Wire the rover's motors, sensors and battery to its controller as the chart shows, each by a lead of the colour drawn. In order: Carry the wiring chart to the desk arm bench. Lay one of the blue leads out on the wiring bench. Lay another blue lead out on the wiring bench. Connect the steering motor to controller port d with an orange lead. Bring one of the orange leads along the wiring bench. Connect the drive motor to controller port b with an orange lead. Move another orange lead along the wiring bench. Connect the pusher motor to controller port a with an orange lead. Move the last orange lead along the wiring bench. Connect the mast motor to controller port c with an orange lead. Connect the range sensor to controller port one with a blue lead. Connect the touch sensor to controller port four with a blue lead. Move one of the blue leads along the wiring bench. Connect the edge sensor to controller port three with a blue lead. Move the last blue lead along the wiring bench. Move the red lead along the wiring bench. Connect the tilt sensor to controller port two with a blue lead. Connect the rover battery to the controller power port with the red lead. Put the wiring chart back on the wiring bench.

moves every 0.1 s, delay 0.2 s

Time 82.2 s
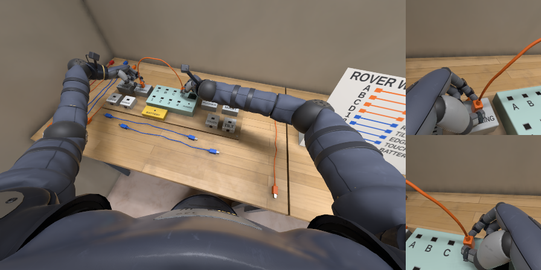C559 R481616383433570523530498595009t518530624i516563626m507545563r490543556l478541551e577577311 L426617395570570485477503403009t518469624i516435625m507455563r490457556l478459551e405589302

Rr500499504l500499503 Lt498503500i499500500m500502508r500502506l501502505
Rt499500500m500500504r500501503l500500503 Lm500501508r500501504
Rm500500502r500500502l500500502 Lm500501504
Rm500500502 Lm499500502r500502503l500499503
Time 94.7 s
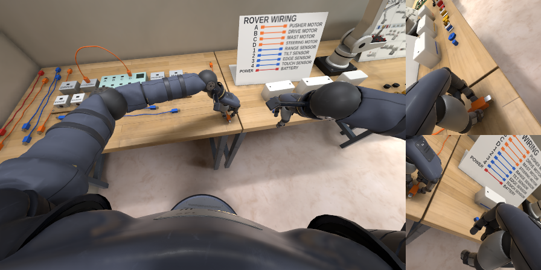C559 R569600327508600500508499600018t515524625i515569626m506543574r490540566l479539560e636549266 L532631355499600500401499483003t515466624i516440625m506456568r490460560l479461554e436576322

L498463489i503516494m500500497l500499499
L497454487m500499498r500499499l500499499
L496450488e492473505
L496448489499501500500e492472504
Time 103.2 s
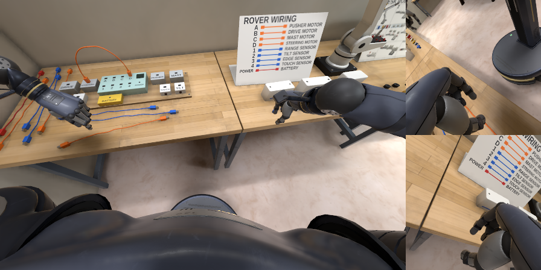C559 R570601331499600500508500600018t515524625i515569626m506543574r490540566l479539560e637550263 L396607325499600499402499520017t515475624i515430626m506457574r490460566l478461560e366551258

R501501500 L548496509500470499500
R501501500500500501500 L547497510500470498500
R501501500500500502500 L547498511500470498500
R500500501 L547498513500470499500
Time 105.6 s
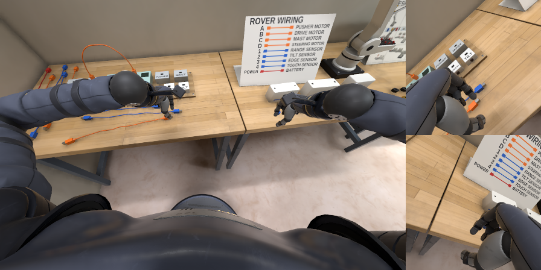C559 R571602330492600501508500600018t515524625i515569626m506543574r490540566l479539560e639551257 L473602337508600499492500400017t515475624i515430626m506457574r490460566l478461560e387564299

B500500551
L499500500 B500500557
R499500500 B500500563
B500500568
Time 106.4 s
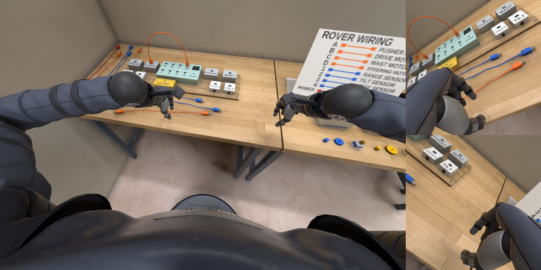C559 R570603330492600501508500600018t515524625i515569626m506543574r490540566l479539560e640551253 L473602337508600499492500400017t515475624i515430626m506457574r490460566l478461560e389564302

L500500499500499500500 B500500582
B500500582
B500500582
B500500580
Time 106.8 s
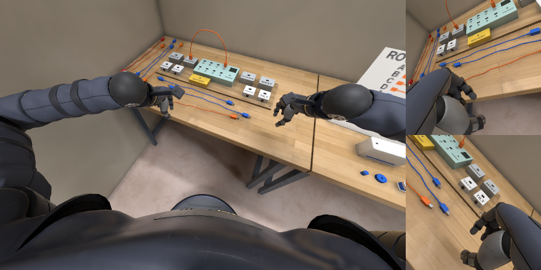C559 R570603330492600501508500600018t515524625i515569626m506543574r490540566l479539560e640551253 L473602337508600499493500400017t515475624i515430626m506457574r490460566l478461560e389564302

B500500578
B500500575
B500500571
B500500565
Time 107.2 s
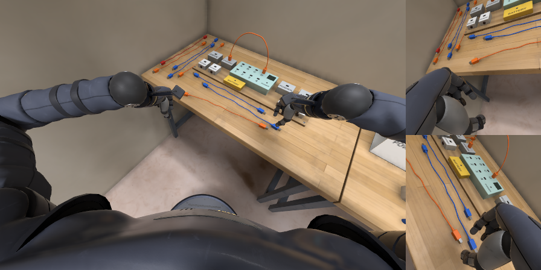C559 R570603330492600501508500600018t515524625i515569626m506543574r490540566l479539560e640551253 L473602337508600499493500400017t515475624i515430626m506457574r490460566l478461560e389564302

B500500559
B500500553
B500500547
B500500540
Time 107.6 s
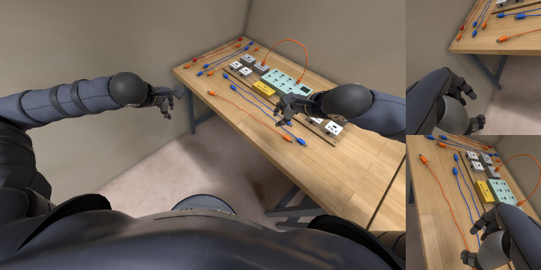C559 R570603330492600501508500600018t515524625i515569626m506543574r490540566l479539560e640551255 L473602337508600499493500400017t515475624i515430626m506457574r490460566l478461560e389564301

L501500500 B500500532
B500500523
R501500499 L501499500500501500500 B500500515
R502500499 L501499500 B500500507
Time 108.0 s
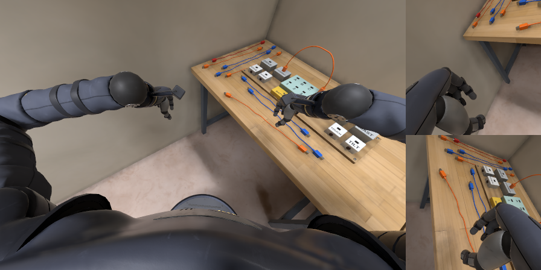C559 R570603330492600501508500600018t515524625i515569626m506543574r490540566l479539560e639551256 L473602337508600499493500400017t515475624i515430626m506457574r490460566l478461560e388564300

B505500502
L501500500 B516500499
B529500499
R500502504 B541500500
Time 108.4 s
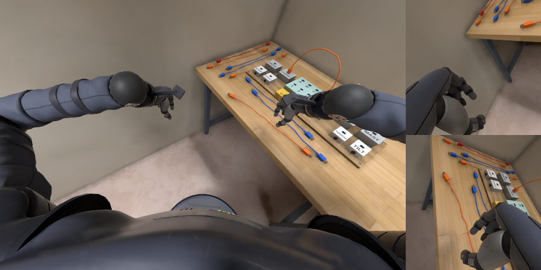C558 R571602330492600501508500600018t515524625i515569626m506543574r490540566l479539560e639551257 L473602338508600499492500400017t515475624i515430626m506457574r490460566l478461560e387565299

B551500500
B558500499
B562500499
B562500500
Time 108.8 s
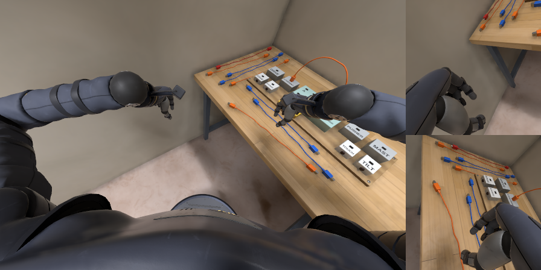C559 R571602329492600501508500600018t515524625i515569626m506543574r490540566l479539560e639551254 L473602337508600499492500400017t515475624i515430626m506457574r490460566l478461560e387564296

B560500500
B554500500
B546500500
B536500500
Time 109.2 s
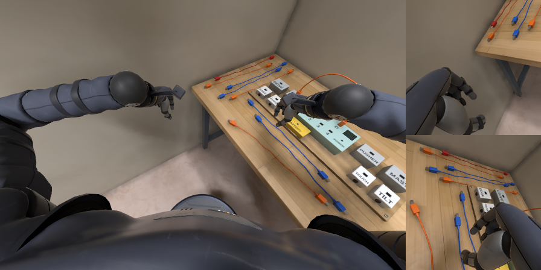C559 R571603329492600500508500600018t515524625i515569626m506543574r490540566l479539560e639551253 L473602337508600499492500400017t515475624i515430626m506457574r490460566l478461560e387564295

B524500500
hold
B502500495
B499500486
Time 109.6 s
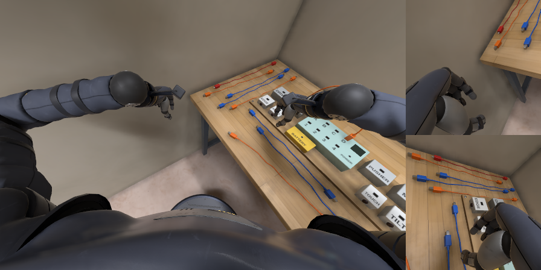C559 R571603329492600500508500600018t515524625i515569626m506543574r490540566l479539560e639551255 L473602337508600499492499400017t515475624i515430626m506457574r490460566l478461560e387564297

B500500474
L501501502 B500500464
B500500454
R501500499 L501500500 B500500446
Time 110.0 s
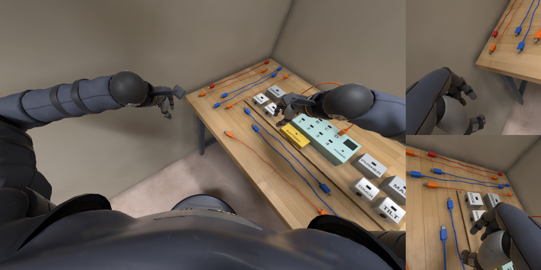C559 R571602329492600501508500600018t515524625i515569626m506543574r490540566l479539560e639551259 L473602337509600499492500400017t515475624i515430626m506457574r490460566l478461560e386564297

R501499498 B500500438
R501500499 B500500432
L501500500 B500500427
B500500423
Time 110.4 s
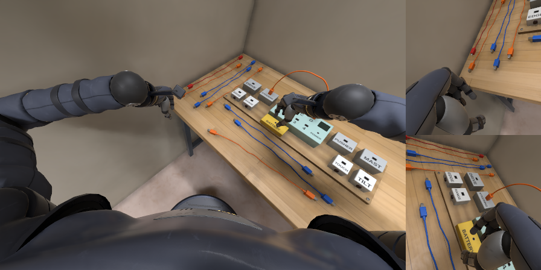C559 R571602329492600501508500600018t515524625i515569626m506543574r490540566l479539560e638551260 L473602338508600499492500400017t515475624i515430626m506457574r490460566l478461560e386565296

B500500421
B500500421
B500500422
B500500425
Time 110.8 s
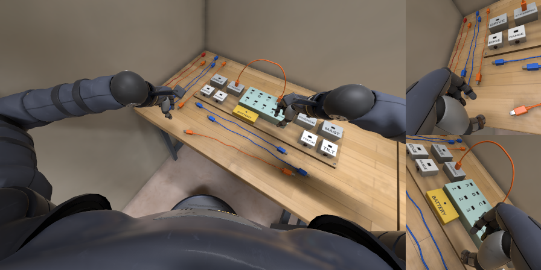C559 R571603329492600501508500600018t515524625i515569626m506543574r490540566l479539560e638551261 L473602337508600499492500400017t515475624i515430626m506457574r490460566l478461560e385565296

B500500429
B500500435
B500500442
B500500450
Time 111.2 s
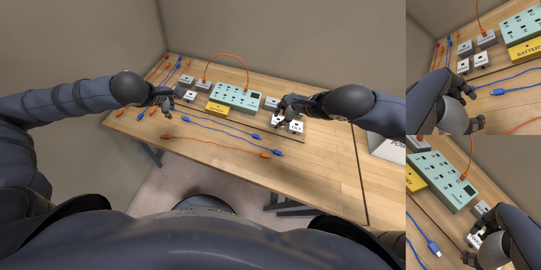C559 R571603329492600501508500600018t515524625i515569626m506543574r490540566l479539560e638551260 L473602337508600499492500400017t515475624i515430626m506457574r490460566l478461560e386565296

B500500459
L499500500 B500500470
B500500481
R499499501 B500500491
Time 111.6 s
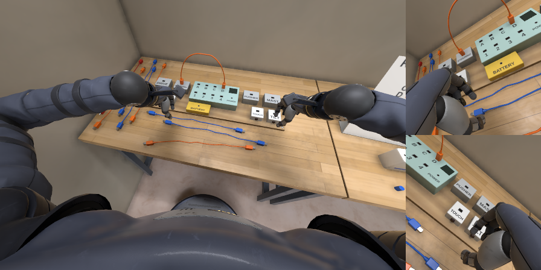C559 R571603329492600501508500600018t515524625i515569626m506543574r490540566l479539560e639551256 L473602338508600499492500400017t515475624i515430626m506457574r490460566l478461560e387565299

R498500501 L498500499
hold
hold
hold
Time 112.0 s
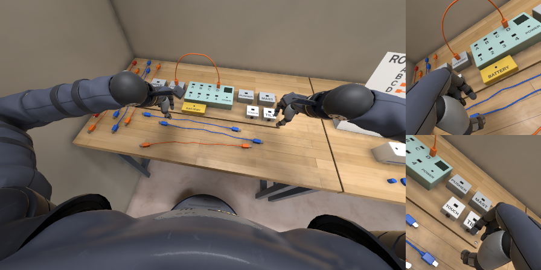C559 R571603329492600501508500600018t515524625i515569626m506543574r490540566l479539560e639551257 L473602337508600499492500400017t515475624i515430626m506457574r490460566l478461560e387565299

R490504507499500493500 L498503503500499508500
R480507513499499485500 L495507506500497515500
R476509509499499482500 L490509502500496518500
R476509499499499481500 L485510494500497518500
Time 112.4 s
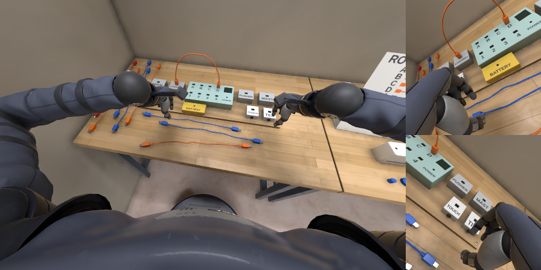C559 R568604332499600500507500600018t515524625i515569626m506543574r490540566l479539560e637552262 L472603338501600499493499400017t515475624i515430626m506457574r490460566l478461560e389565301

R477509490499499481500 L484509488500497518500
R478509487500499482500 L485509487500497519500e513495513
R479511486499499482500e461502544 L485511488500497519500e515489514
R479512484499500482500e455497543 L485511488500496518500e515488514
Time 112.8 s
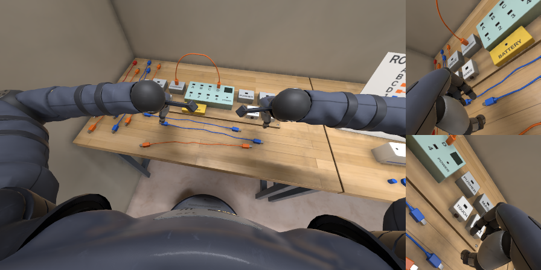C559 R559608330526596499506500600018t515524625i515569626m506543574r490540566l479539560e626553285 L465607335474597499499498400017t515475624i515430626m506457574r490460566l478461560e395565307

R479512481499500482500e450492541 L484513486499496518500e518476517
R480514479499499482500e445491538 L482514484499497518500e525461519
R481516481498499482500 L480516482500497518500
R483517485498499483500 L480518480500497518500
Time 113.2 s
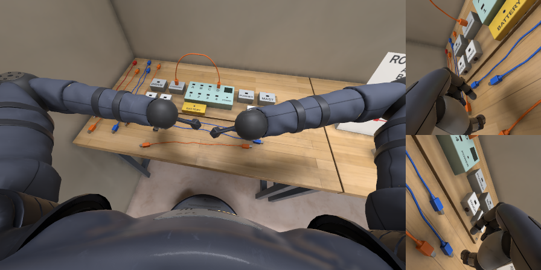C559 R551613322551586498505499600018t515524625i515569626m506543574r490540566l479539560e607552303 L457612329449586496504498400017t515475624i515430626m506457574r490460566l478461560e402558313

R486516491499499487500e441479520 L482517479500497514500e535475516
R490511496500500491500e458485511 L486512480500498509500e528482512
R495506498 L493507486499499504500e514495505
Le504500501
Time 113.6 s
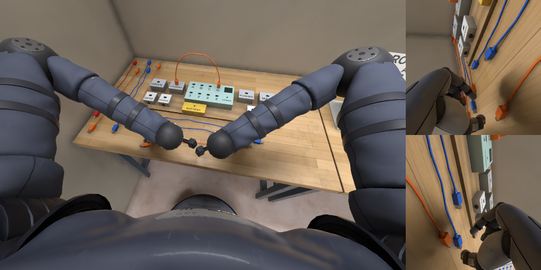C559 R545619317569572498503499600018t515524625i515569626m506543574r490540566l479539560e581546315 L448619321431572495508501400017t515475624i515430626m506457574r490460566l478461560e416545320

hold
hold
hold
hold
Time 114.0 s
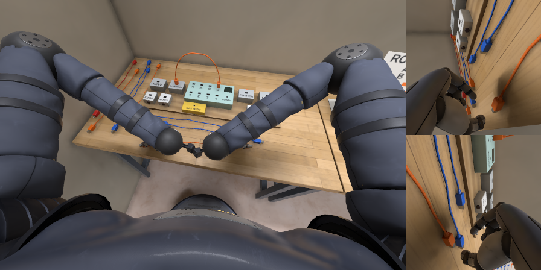C559 R544619317571571498504500600018t515524625i515569626m506543574r490540566l479539560e575545316 L447619318429571494509500400017t515475624i515430626m506457574r490460566l478461560e419543322

R500500499
hold
hold
R500499500
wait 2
R503506499t500503499i500497499 L498505501t500499500i500502500
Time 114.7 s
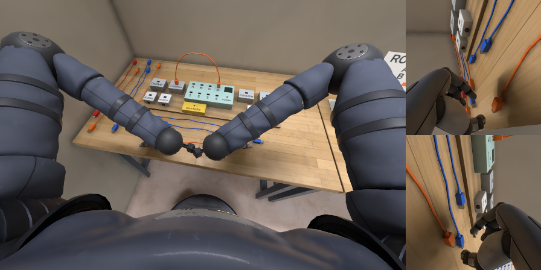C559 R544619317570571497504500600018t515524625i515569626m506543574r490540566l479539560e576545316 L447620318430571494509500400017t515475624i515430626m506457574r490460566l478461560e419543322

R505512499t500508499i500493499m500500498r500501498l500500499 L496511502t501495499i501507498m500500499r500500499l501500499
R504518500500500499500t500502500i500499500m499500500r500501500l500499500 L497518500t500499500i500502500m500499500r500499500l501500500
R501522500t500504499i500496499m500500499r500500499l500500499 L499522497t500496499i500504499m500500499r500500499l500500499
R497520500t500499500i499500500m500500501r500500501l501500500 L502520497t500500501i500500501m500500501r500500501l500500501
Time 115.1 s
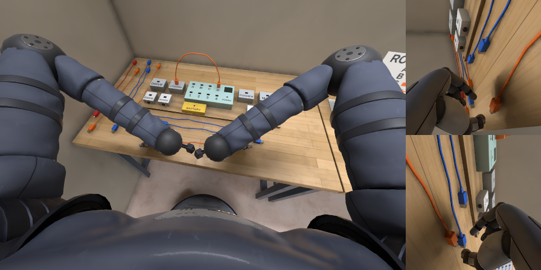C559 R545622316570571497504500600013t515527624i515566625m506543574r490540566l479540560e576547316 L446622319430571494509500400014t515474624i515433625m506457574r490460566l479461560e419544322

R495515500t500504499i500496499m500500499r500500499l500500499e491507502 L504515499t500498500i500502500m499500500r500501500l500499500
R497508500t500499501i500501501m500500501r500500501l500500501e494503501 L503508500t500500501i500499501m500500501r500500501l500500501e506504502
Rt500504499i501497499m500500499r500500499l500500499
R500500499t500499500i500500501m500500501r500500501l500500501
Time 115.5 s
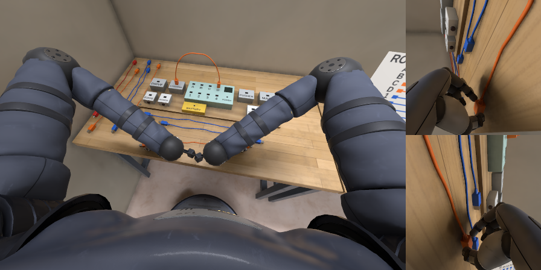C559 R545630316571570497504500600009t516530623i515564625m506543573r490540566l479539559e573552316 L446630318429571494509500400011t515472624i516435625m506457574r490460566l479461560e421551322

Rt500502501i500498501 Lt500496500i500505500l500500499
Ri499498501 L500500500t500494500i500506500
Rt499503501i500495500 Li500507500
Rt500505500i501494500 Lt500495500i501507500
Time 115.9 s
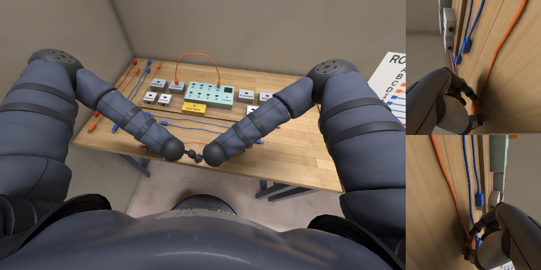C559 R545631316571570497504500600007t515531624i516563626m506543574r490540566l478539560e573553316 L447631318430571494509500400008t515470625i516437626m507457575r490460566l478461560e422551323

Rt500502499i501498499 Lt500497499i501505499
Rt501506498i501494498r500500499l500500499 Lt501493498i502508497m500500498r500500498l501500499
Rt501510497i501490497m500500497r500500497l501500497 Lt501489496i502512495m500500497r500500497l501500497
Rt501512496i501488496 Lt501488496m500500497r500500497
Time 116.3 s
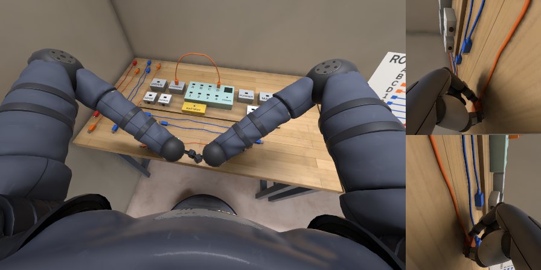C559 R545631316571570498504500600004t515533625i516561626m506543574r490540566l478539560e573553316 L447631318430571494509500400004t515467625i516440627m507457575r490460566l478461559e422551323

Rm500500497r500500497l501501497 Lt501487496i502513496m500500497r500500497l501500497
Rt501513496i502488496m500500497r500500497l501500497 Lt501491498i501509498m500500497r500500497
Rm500500497l500500498 Lt501494499i501506499m500500497r500500497l500500498
Rm500500497r500500497l500500498 Lm500500497l500499498
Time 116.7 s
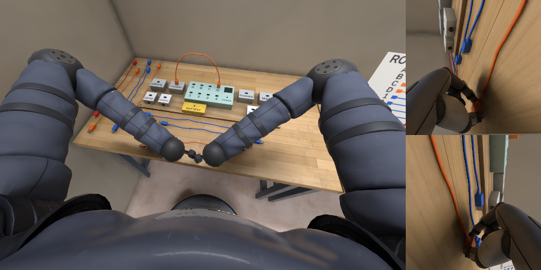C559 R545631316571570498504500600003t515533624i516559625m506543571r491540563l479539557e573553316 L447631318430571494509500400003t515467624i516441626m507456571r490460563l479461556e422551323

Lt501493498i501506498m500500497r500499498
R500498500500500501500t502515496i502487496m500500497r499500497l500501498 L500498501t501490497i501508497l500499499
R499489501500500504500t502517494i503484494m500500497l500501498 L500489507500500496500t501489497i501510497m500499498r500499498l500499499
R498479502500501508500t502518494i503483493m500500497r500501498l500501498 L501479514499500491500t501491497i501509497m500499498l500499499
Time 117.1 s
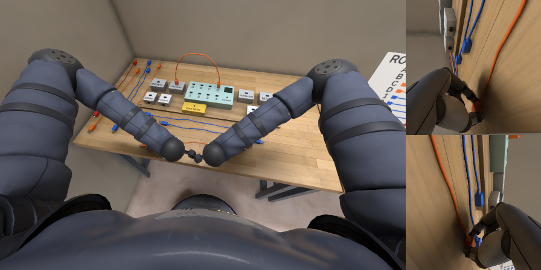C559 R545631316571570498504500600003t515533624i516559626m506544568r491540560l479540554e573553316 L447631318430571494509500400004t515467625i516441626m507456567r490460560l479460554e422551323

R496474504499503513500t502517494i503482493m500501497 L500474519498500487500r499499498l500499499
R493473506499503516500r500501499l500501499e521465493 L497473523497500485500m500500498
R490475507500503517500e518467492 L494475522497500483500r500499499
R488478508500504518500e524479490 L492479518497500482500
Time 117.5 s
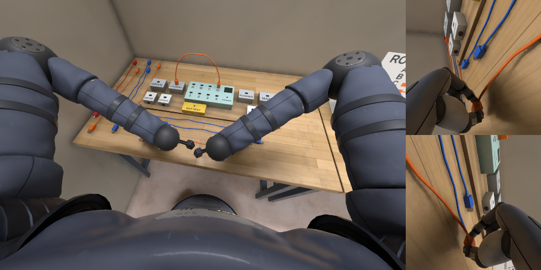C559 R543624317562578496506501600003t515534624i516559625m507544564r490541557l478541552e580548315 L447624323438578492509497400004t515467624i516441626m507455565r490459558l478459552e413543319

R487482509500504518500r500501499 L491483515497501482500
R487485511500504518500 L490484514498501482500
R486487511500504518500 L489487513498500482500
R485488511500503519500 L488489512497500482500
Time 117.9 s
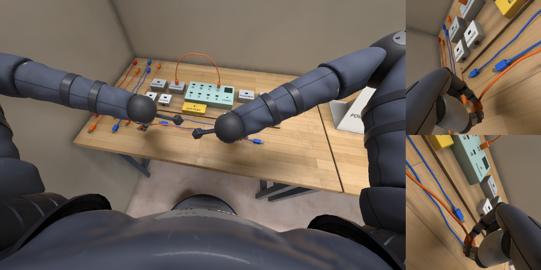C559 R537615321539592493510503599003t515534624i516559625m507545563r490542557l478542551e589537311 L445615332460591488507490401004t515467624i516441626m507455564r490458557l478459552e392535304

R485490511500503519500 L487491512497501482500
R485492511500504518500e518513492 L487491512497501482500
R484494511500504518500e515514493 L487493512497500482500
R484494512500503518500 L487494513497500482500
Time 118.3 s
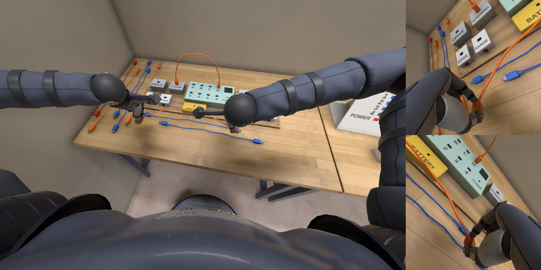C559 R530610326512599492514507599003t515534624i516559625m507545563r490542556l478542551e599539307 L441611337486598484502485401004t515467624i516441626m507455564r490458557l478459552e377538287

R484494513500503519500 L487495513497500482500
R484495513500504519500 L487495513497500482500
R484496514500504518500 L488496515497500482500
R483496516500503518500 L489496517498500482500
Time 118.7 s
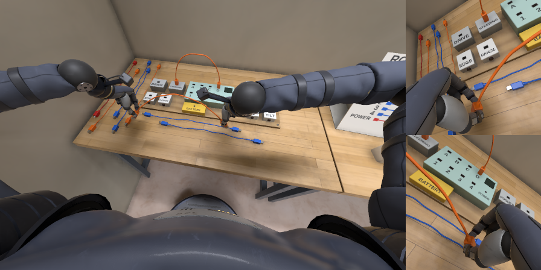C559 R521607331484598491517511598003t515534624i516559625m507545563r490542556l478542551e605544304 L437608342513597480497480402004t515467624i516441626m507455564r490458557l478459552e371542274

R483497518500503519500 L489497519498500482500
R483497520500504519500e505516496 L490498522497500482500
R483498525500504519500e502515498 L493498527498501481500e505499514
R483499530501503518500e498516500 L495499531498501482500
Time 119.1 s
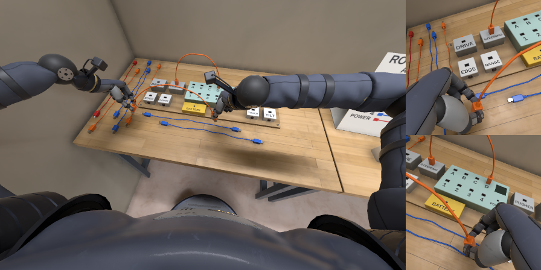C559 R513605338458590493518517597003t515534624i516559625m507545563r490542556l478542551e608551302 L432606350538589476491478403004t515467624i516441626m507455564r490458557l478459552e369545270

R484500538502503516500e495518502 L500500539499500483500
R486502546502503514500e488517506 L505502545500500485500l500500499
R490505551503502509500e484512509 L511505547501500490500t502490497
R495507552504501504500e481507511 L516507546503500495500t502488497i502511497r499499499
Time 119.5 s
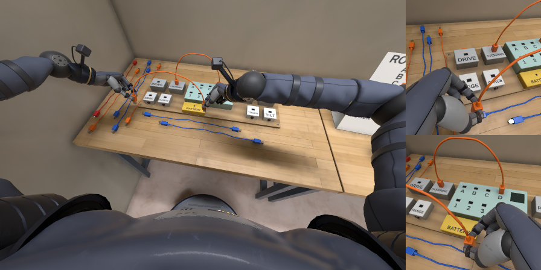C559 R505604351435576496518521596003t515534624i516559625m507545563r490542556l478542551e607558302 L431605364560575473484478404004t515467624i516441626m507455564r490458557l478459552e373545280

R499508552505500501500e479503512 L519506546505500498500t502486496i502513496e527518536
R501508551506500499500e478502512 L519506545506500499500t502485496i503515495m500500499e529524531
R501507546508501498500e478504511 L516507541507499499500t502484495i503517494e528526527
R502506541509501498500e480505508 L513507536509499499500t502482494i503519493e525523523
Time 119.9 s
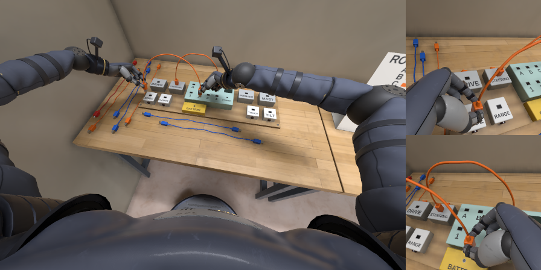C559 R502606374429570500518517597003t515534624i516559625m507545563r490542556l478542551e599561306 L437607384567569475481483403003t515466624i516440626m507455564r490457556l478458551e384551297

R503506533509500498500e484506506 L509506530510499499500e522520516
R503504525509500498500e488507504 L507503524509499499500e518517511
R502502513506500499500e494505502 L503502513
R501500505 L501501504502500500500t502485495i502516494
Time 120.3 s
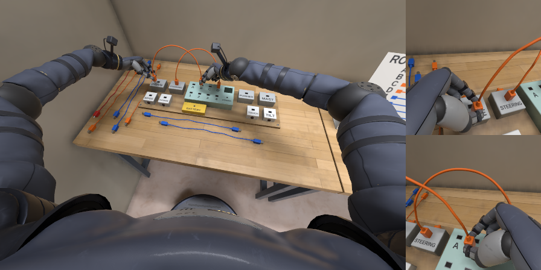C559 R503609392430571509518506598003t515534624i516559625m507545563r490542556l478542551e591563310 L443610401569571484481496402003t515466624i516441626m507455563r489457556l478458551e396561307

Lt502490497i501510496
Lt502492498i501509497
hold
R500501500500500500500 Lt501491497m500500501
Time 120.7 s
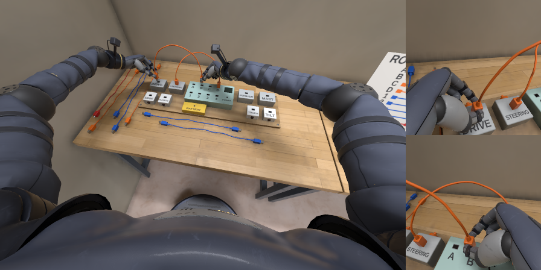C559 R503610396431571513519500598003t515534624i516559625m507545563r490542556l478542551e590564311 L444610404569571487481500402004t516466624i516441626m507455563r489457556l478458551e399564309

hold
hold
hold
hold
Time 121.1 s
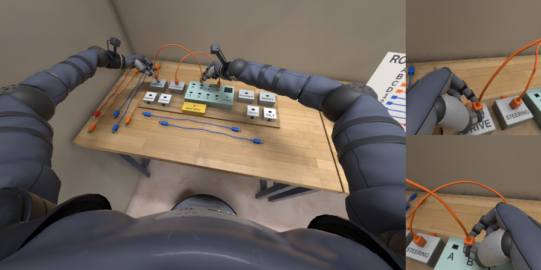C559 R503610396431571513519500598003t515534624i516559625m507545563r490542556l478542551e589564311 L444610404569571487482500402004t516467624i516440626m507455563r489457556l478458551e398564309

R500502500503501500500 L500501500505500498500
R501503500505502500500 L501503500508501497500
R501504499 L501504499506501498500t500490497e498513496
R500504500 L501503500t500491498e500509497
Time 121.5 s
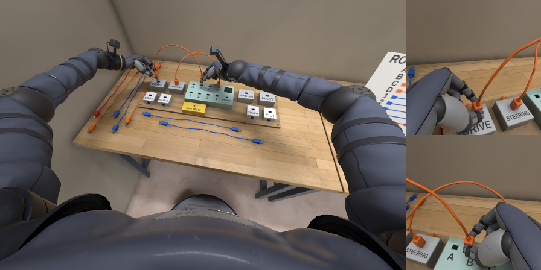C559 R503610396432571516520497598003t515534624i516559625m507545563r490542556l478542551e589565310 L444611404570570490481505402004t516467624i516440626m507455563r489457556l478458551e398565309

R500506500 L500505500
R500508500 L500506500
R500508500 L501506500
R500508500 L501506500
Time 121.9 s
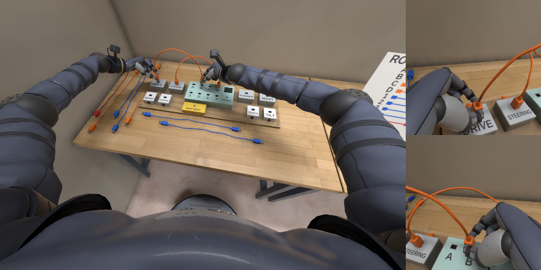C559 R503612396432571518521496598003t515534624i516559625m507545563r490542556l478542551e590568310 L444613404571570492481509402004t515467625i516440626m507455563r489457556l478458551e398569307

L500505500
Lt500489497i502511497
Lt500488496i502513496
Lt500486495i502515495m500500499
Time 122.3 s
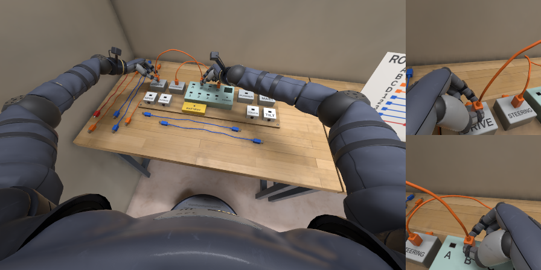C559 R503613397432571518520495598003t516534624i516559625m507545563r490542556l478542551e589568310 L444614405571570493481509402004t516467625i516440626m507455563r489457556l478458551e398570308

Lt500485495i502516494
Lt500483494i503518493
hold
R499504500499501498500t501516495i503484494r499501500 Li503518493
R499504500498501493500t501515495i503485495
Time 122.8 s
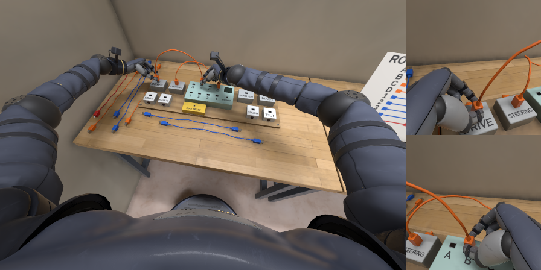C559 R503613396432571518520495598003t516534624i516559625m507545563r490542556l478542551e589568310 L444614405571570493481509402003t516466624i516441626m507455563r489457556l478458551e398570308

R498503500497500489500t500514495i502486495e490485507
R497502500497501487500t500513496
R497501501497501486500i501487495
R498501501496501486500i502487496
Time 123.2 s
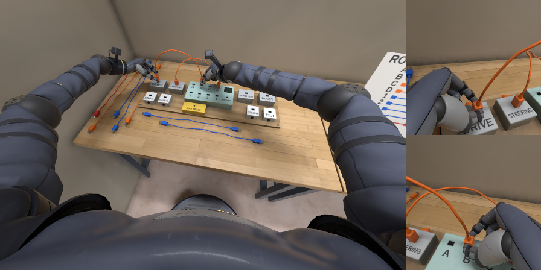C559 R503613396441579516520495598003t516534624i516560626m507545563r490543556l478542551e587565312 L444614405571570493481509402003t516466624i516441626m507455563r489457556l478458551e398570308

R500502500497501489500t500512496
hold
L501502500
hold
